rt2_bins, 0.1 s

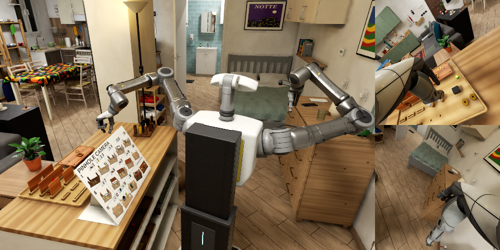R 546 -238 327, 0 0 -100, 100 0 0, 104, tips 9 -10 133, 25 112 135, 7 113 135, -11 113 131. L 23 710 190, -1 2 -100, 30 -95 -2, 7, tips 16 -34 134, 17 -67 135, 7 -47 80, -11 -43 71. Base. Camera -877 -262 808, 81 40 -42, 44 -90 0

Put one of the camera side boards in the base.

0 128 128 128 128 128 128 0 128 128 128 128 128 128 128 128 128 128 128 128 109 129 128 128 128 128 236 128 128 128 128 128 128 128 128 128 128 128 128 128 128 128
